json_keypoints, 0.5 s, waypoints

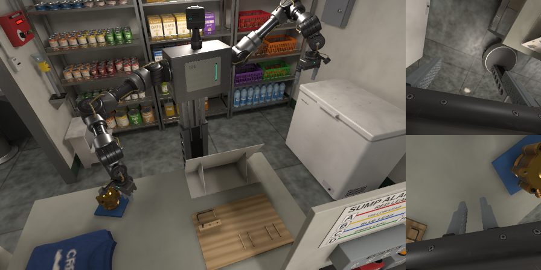R 483 -556 171, 0 0 -100, -81 -59 0, 24. L 371 518 482, 0 0 -100, 0 -100 0, 110. Base. Camera 1184 -450 1023, -72 29 -63, 40 91 -4
{"right": {"points": [482.6, -556.0, 290.6, 500.3, -542.9, 170.6, 464.9, -568.7, 170.5]}, "left": {"points": [371.2, 518.0, 601.9, 370.9, 453.2, 481.8, 370.9, 583.2, 482.0]}, "base": [0.0, 0.0, 0.000]}

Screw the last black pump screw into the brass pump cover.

{"right": {"points": [482.8, -554.3, 291.4, 500.5, -541.5, 171.4, 465.1, -567.3, 171.4]}, "left": {"points": [369.1, 519.0, 601.7, 369.0, 454.0, 481.7, 369.0, 584.0, 481.7]}, "base": [10.3, 1.4, 0.277]}
